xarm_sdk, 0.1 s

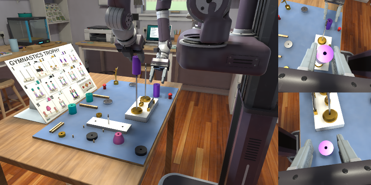R 283 -184 103, 1 71 -71, 100 0 0, 54. L 309 51 275, 0 -71 -71, -100 1 0, 35. Base. Camera 40 790 471, 30 -86 -40, -94 -33 0
right.set_servo_cartesian([283.0, -184.2, 103.1, 179.8, -44.9, 89.9])
right.set_gripper_position(492)
left.set_servo_cartesian([308.9, 51.1, 275.5, -179.7, -45.1, -90.6])
left.set_gripper_position(313)
base.move(0.0, 0.0, 0.0)

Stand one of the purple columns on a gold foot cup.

right.set_servo_cartesian([283.1, -184.2, 103.0, 179.8, -44.9, 89.9])
left.set_servo_cartesian([308.6, 51.1, 261.8, -179.9, -45.1, -90.5])
left.set_gripper_position(223)
base.move(0.0, 0.1, 0.0)
